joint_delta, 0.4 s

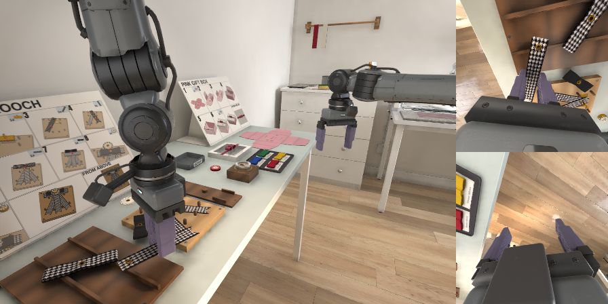R joints 15 -9 -31 78 6 -95 27, 463 12 74, 0 0 -100, 0 -100 0, 94. L joints 10 98 -85 109 -15 -11 34, 109 554 51, -1 1 -100, 86 51 0, 26. Torso joints 611. Base. Camera -258 500 344, 93 -16 -34, -18 -98 -1

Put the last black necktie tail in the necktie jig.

L515491550497434505353494 B500500500
